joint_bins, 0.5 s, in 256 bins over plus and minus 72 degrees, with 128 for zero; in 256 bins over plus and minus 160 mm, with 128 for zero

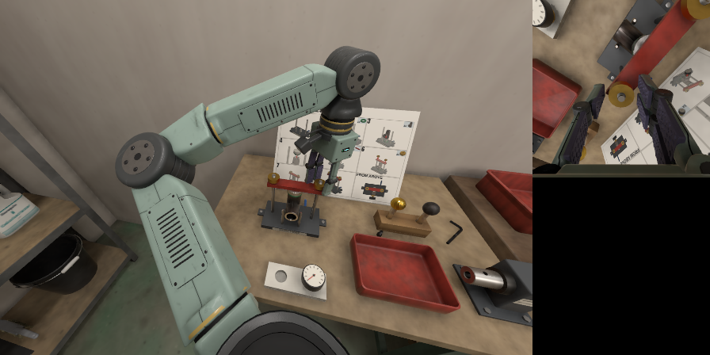R joints -53 106 61 114 62 109 164, 604 -48 167, 0 0 -100, 81 59 0, 43. Torso joints 608. Base. Head 11 41. Camera 238 17 485, 74 15 -66, 20 -98 0

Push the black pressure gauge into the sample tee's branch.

126 134 129 126 124 126 105 91 128 128 128 128 128 128
